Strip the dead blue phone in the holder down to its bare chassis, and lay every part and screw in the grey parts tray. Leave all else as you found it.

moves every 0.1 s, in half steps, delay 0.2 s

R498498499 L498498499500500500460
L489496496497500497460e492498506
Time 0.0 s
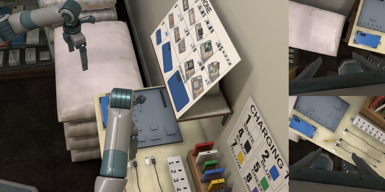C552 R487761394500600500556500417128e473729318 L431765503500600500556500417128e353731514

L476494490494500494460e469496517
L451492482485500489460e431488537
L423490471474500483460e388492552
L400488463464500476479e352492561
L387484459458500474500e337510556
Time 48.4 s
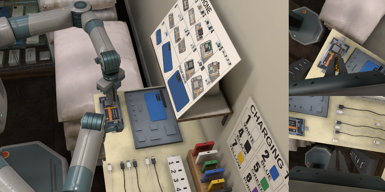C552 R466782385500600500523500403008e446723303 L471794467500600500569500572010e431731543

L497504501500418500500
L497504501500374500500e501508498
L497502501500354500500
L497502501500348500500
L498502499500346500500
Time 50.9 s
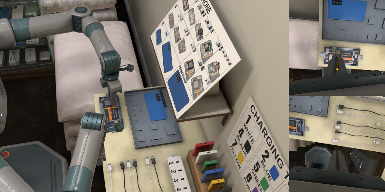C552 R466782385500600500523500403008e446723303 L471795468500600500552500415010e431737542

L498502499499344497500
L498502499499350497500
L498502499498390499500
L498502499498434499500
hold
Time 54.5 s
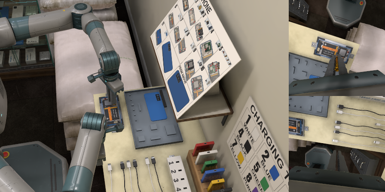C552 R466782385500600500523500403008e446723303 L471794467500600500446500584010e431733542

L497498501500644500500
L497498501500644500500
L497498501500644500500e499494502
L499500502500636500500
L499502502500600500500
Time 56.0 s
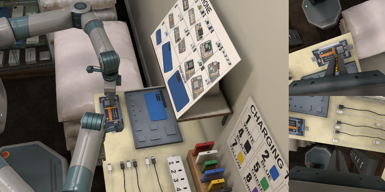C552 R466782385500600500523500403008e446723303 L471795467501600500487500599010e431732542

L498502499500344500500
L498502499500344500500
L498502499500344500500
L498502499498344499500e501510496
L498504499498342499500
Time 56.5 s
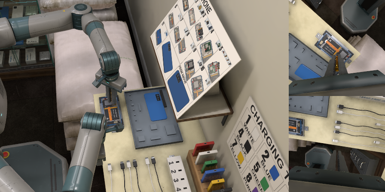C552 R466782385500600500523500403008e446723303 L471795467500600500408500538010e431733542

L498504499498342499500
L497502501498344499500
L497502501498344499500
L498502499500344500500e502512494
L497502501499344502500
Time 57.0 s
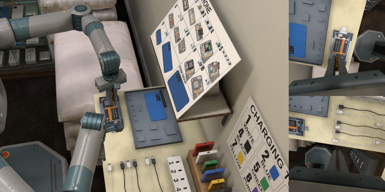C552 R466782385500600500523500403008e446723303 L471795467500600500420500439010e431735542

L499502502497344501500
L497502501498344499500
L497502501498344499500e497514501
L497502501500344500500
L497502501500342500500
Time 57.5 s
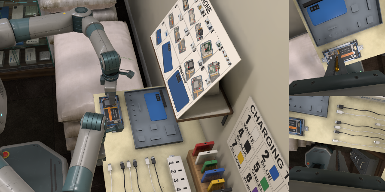C552 R466782385500600500523500403008e446723303 L471795467500600500512500401010e431737542

L498502499500342500500
L498502499500344500500e498516499
L498502499498344499500
L497502501498352499500
L497502501498390499500
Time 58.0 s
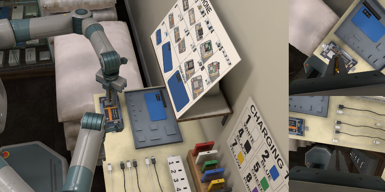C552 R466782385500600500523500403008e446723303 L471795467500600500592500461010e431740541

L498502499500434500500
L498502499
hold
hold
hold
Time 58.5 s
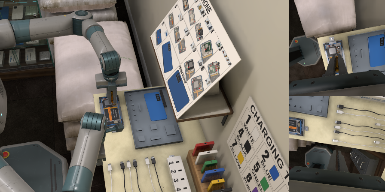C552 R466782385500600500523500403008e446723303 L471795468500600500598500518010e431742541

L497498501
L496496501499506497500
L496494501499542497500
L497494501500584500500
L498496499500616500500e502486501
L500498500500632500500
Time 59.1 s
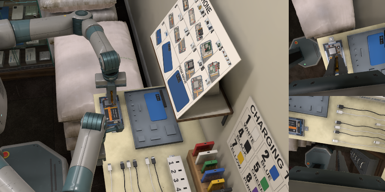C552 R466782385500600500523500403008e446723303 L471794467500600500600500508010e431742541

L500498500500638500500
L499498502500640500500
L497498501500640500500
L497500501500640500500e502486501
L498500499500640500500
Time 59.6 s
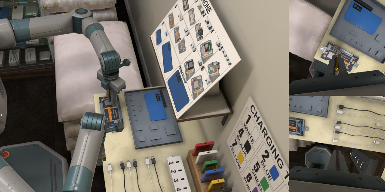C552 R466782385500600500523500403008e446723303 L471794467500600500569500428010e431739541

L498498499500640500500
L498498499500640500500
L498498499500642500500
L497500501501642498500
L497498501501642498500e499492502
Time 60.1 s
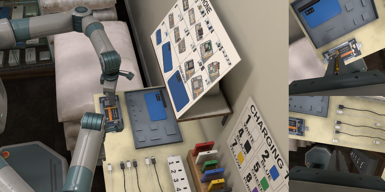C552 R466782385500600500523500403008e446723303 L471794467500600500481500402010e431737541

L496498501501640498500
L496498501500634500500
L496502501500598500500
L497504501500550500500
L499502502500482500500
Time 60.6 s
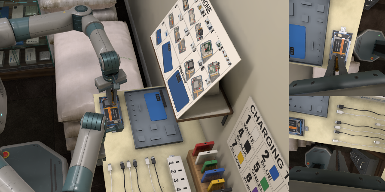C552 R466782385500600500523500403008e446723303 L471794467500600500410500457010e431735542

L499502502500424500500e500504500
L499502502500386500500
L499502502500368500500
L497502501500360500500
L497502501500358500500
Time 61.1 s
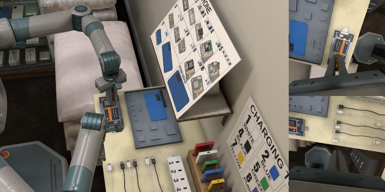C552 R466782385500600500523500403008e446723303 L471795467500600500423500436010e431735542

L497502503500356500500e497514501
L497502503498358499500
L497502503498356499500
L496502501500356500500
L496504501500356500500e502510494
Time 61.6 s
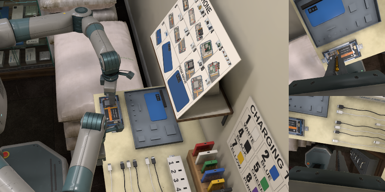C552 R466782385500600500523500403008e446723303 L471795467500600500498500400010e431737541

L496504501500358500500
L497504501498358499500
L497504501498358499500
L497502501498356499500
L496502501498362499500
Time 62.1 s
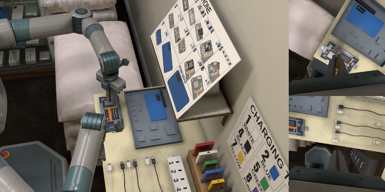C552 R466782385500600500523500403008e446723303 L471795467501600501585500448010e431739541

L496502499498398499500
L496502499498440499500
hold
hold
hold
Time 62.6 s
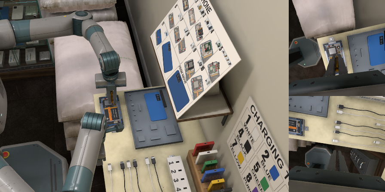C552 R466782385500600500523500403008e446723303 L471795467501600500599499516010e431742541

hold
L497500501
L497496501500506500500e503490499
L497496501500544500500
L497496501500590500500
L499496502500626500500
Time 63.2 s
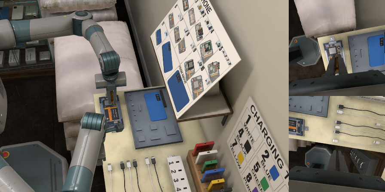C552 R466782385500600500523500403008e446723303 L471795467500600500599500516010e431742541

L499498502500644500500
L497498501500650500500
L498498499500654500500
L498498499500654500500e502484501
L498498499500654500500
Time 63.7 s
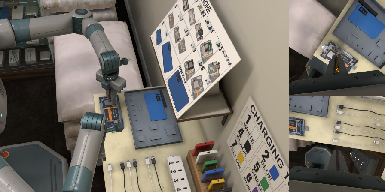C552 R466782385500600500523500403008e446723303 L471794467501600500577500436010e431740541

L498498499500654500500
L498496499500654500500
L497496501500654500500
L497498501500654500500
L497498501501654498500e503486497
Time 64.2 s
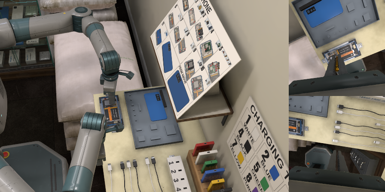C552 R466782385500600500523500403008e446723303 L471794467500600500484500401010e431737542

L498500499501654498500
L498498499501654498500
L497498501501654498500
L497498501500654500500
L497498503500654500500
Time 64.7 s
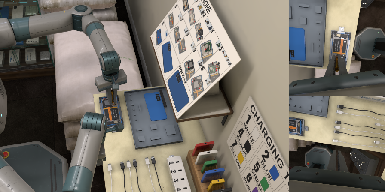C552 R466782385500600500523500403008e446723303 L471794467500600500407500465010e431735542

L495498503500654500500e499492502
L495500503500654500500
L496500501501654498500
L497500501500654500500
L497498501500654500500
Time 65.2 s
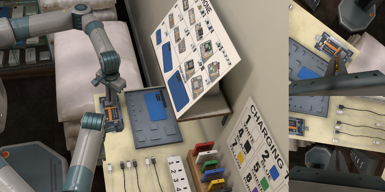C552 R466782385500600500523500403008e446723303 L471794467500600500422500563010e431733542

L499498504500654500500e499492504
L497498503500654500500
L497498503500654500500
L497498501500654500500
L498498499500646500500
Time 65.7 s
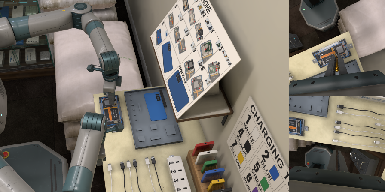C552 R466782385500600500523500403008e446723303 L471795467500600500515500599010e431732542

L498502499498608499500
L497504501498556499500
L497504501500484500500e500500500
L497504501500426500500
L497504501500386500500
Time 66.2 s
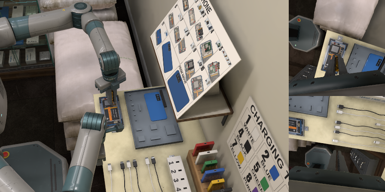C552 R466782385500600500523500403008e446723303 L471795467500600500579500562010e431732542

L497504501500366500500
L497504501500358500500
L497504501500356500500e501508498
L497504501500356500500
L497504501500356500500
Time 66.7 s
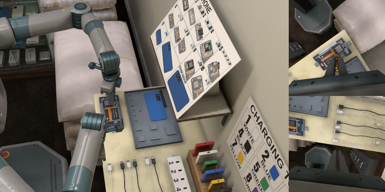C552 R466782385500600500523500403008e446723303 L471795467500600500514500599010e431732542

L497504501500356500500
L497504501498354499500
L497504501498354499500e501510496
L500504500498354499500
L500504500499356502500
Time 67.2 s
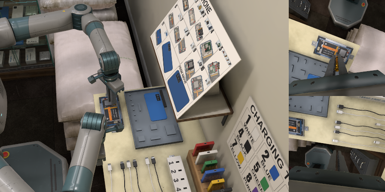C552 R466782385500600500523500403008e446723303 L471795467500600500434500575010e431734542

L500504500499356502500
L500504500500356500500
L498504499500356500500
L498504499498356499500e501508496
L498504499498356499500
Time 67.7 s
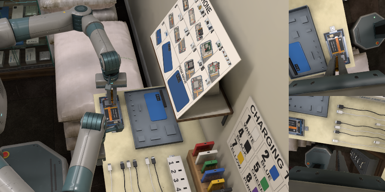C552 R466782385500600500523500403008e446723303 L471795467500600500402500479010e431735541

L498504499498354499500
L497504501498354499500
L497504501498354499500
L497504501500356500500
L497504501500356500500
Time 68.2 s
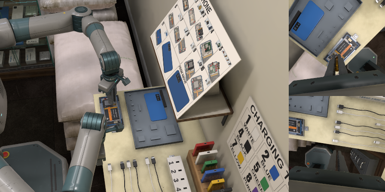C552 R466782385500600500523500403008e446723303 L471795467500600500462500408010e431737541

L497504501500362500500
L497504501498398499500
L497504501498440499500
hold
hold
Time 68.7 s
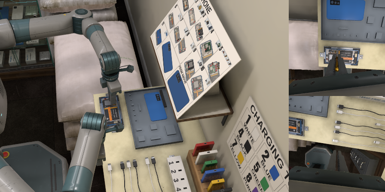C552 R466782385500600500523500403008e446723303 L471795467500600500544500410010e431739541

hold
hold
L498504499500542500500e499496502
L498504499500586500500
L498504499500620500500
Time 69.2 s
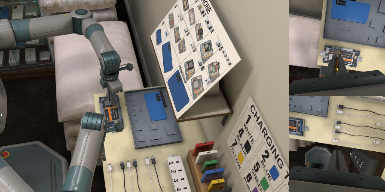C552 R466782385500600500523500403008e446723303 L471795467500600500550500413010e431740541

L497504501500622500500
L497504501500554500500
L497504501500472500500e500502500
L497504501500404500500
L497504501500370500500
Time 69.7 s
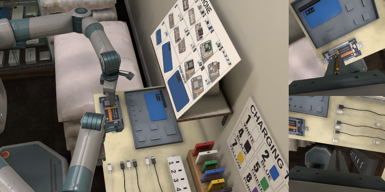C552 R466782385500600500523500403008e446723303 L471795467500600500492500400010e431738541

L497502501500356500500
L496500501498352499500
L496498501498348499500e498514499
L496496501498348499500
L497494501500348500500
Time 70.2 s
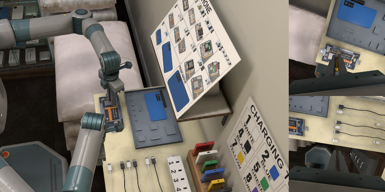C552 R466782385500600500523500403008e446723303 L471795467500600500570500429010e431740541

L497494501500364500500
L497494501500440500500
L497494501500524500500
L496496501500594500500e502486501
L494496500500626500500
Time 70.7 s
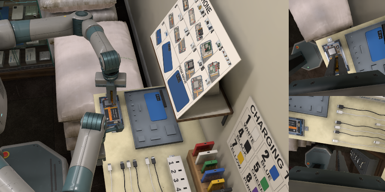C552 R466782385500600500523500403008e446723303 L471794467500600500600500501010e431742541

L494498500500638500500
L492498499500642500500
L490498499500642500500
L490498499500642500500
L488498498500644500500e502486501
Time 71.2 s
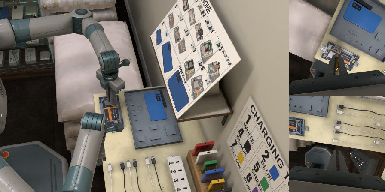C552 R466782385500600500523500403008e446723303 L470794467500600500567500426010e431740541

L488498498500644500500
L488498498500644500500
L488496498500644500500
L486498498500644500500
L486498498500644500500
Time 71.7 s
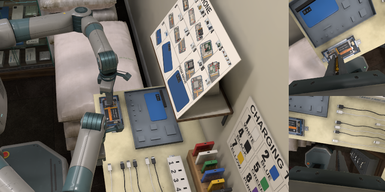C552 R466782385500600500523500403008e446723303 L469794466500600500477500403010e431737542

L484498497500644500500e499490504
L484498497500644500500e499488504
L484498497500644500500
L486498498500644500500
L487498500500644500500
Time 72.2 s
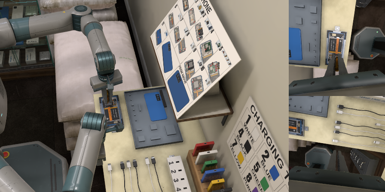C552 R466782385500600500523500403008e446723303 L466794466500600500406500465010e431736542

L487498500498644499500
L487498500498642499500
L487498500500642500500
L489498501500644500500
L489498501500644500500e499492504
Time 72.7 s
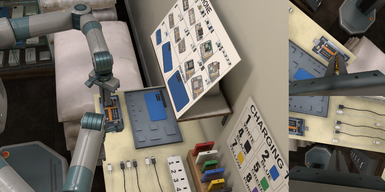C552 R466782385500600500523500403008e446723303 L464794465500600500418500558010e431735543

L491498501500644500500e499492504
L493498502500644500500e498490506
L495498503498644499500
L497498501498644499500
L499500502500644500500
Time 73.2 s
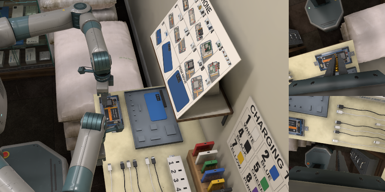C552 R466782385500600500523500403008e446723303 L463794465500600500502500600010e430733543

L499502502500636500500
L497502501500600500500
L497500501500558500500
hold
hold
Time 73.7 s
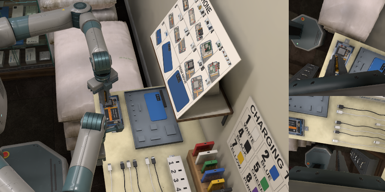C552 R466782385500600500523500403008e446723303 L463794465500600500577500563010e430733544

L497498501500504500500
hold
hold
hold
L499500502501512498500
L499504502501522498500
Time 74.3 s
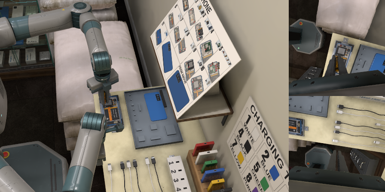C552 R466782385500600500523500403008e446723303 L463794466500600500582500558010e430733544

L499506502500522500500
L497508501498506499500
L497506501498460499500
L497504501500410500500e500502500
L497504501500372500500
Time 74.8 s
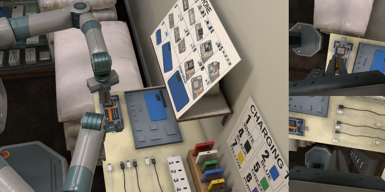C552 R466782385500600500523500403008e446723303 L463795466500600500587500550010e430733544

L496504501500354500500
L496504501500348500500
L496504499500346500500
L498504499500346500500
L498504499500344500500
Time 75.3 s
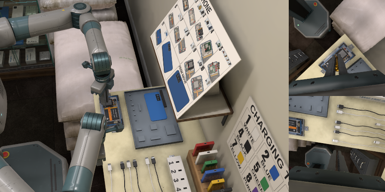C552 R466782385500600500523500403008e446723303 L463795466500600500529500596010e430734544

L498504499498344499500
L496504499498344499500e497514501
L497504501498344499500
L497504501498344499500
L497504501497344501500
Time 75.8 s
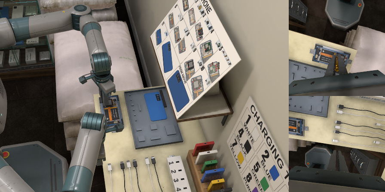C552 R466782385500600500523500403008e446723303 L463795465500600500432500573010e430736543

L497504501499344502500e501512496
L497504501499344502500
L497504501500344500500
L497504501500344500500
L499504502498344499500
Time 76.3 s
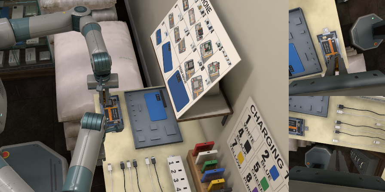C552 R466782385500600500523500403008e446723303 L463795465500600500403500478010e430738543

L499504502498344499500
L499504502498344499500
L499504502498344499500e499514497
L499504502500344500500
L499504504498344499500
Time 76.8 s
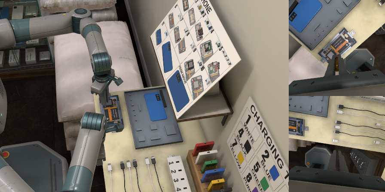C552 R466782385500600500523500403008e446723303 L463795465500600500470500404010e430740543

L497504503498344499500
L497504503498344499500
L497504501500344500500
L497504501500344500500e499518496
L497504501500352500500
